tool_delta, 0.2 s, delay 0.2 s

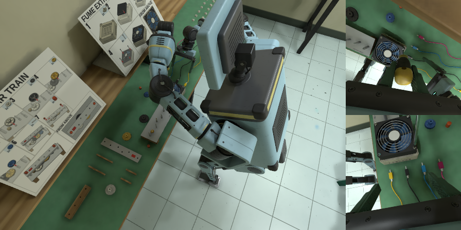R 53 987 872, -22 86 -45, -90 -1 43, 110. L -32 856 805, 0 100 1, 20 -1 98, 32. Base. Camera 1892, 0 88 48, 100 0 0

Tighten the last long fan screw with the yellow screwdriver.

R500500500 L501499503501501496468 B500500500
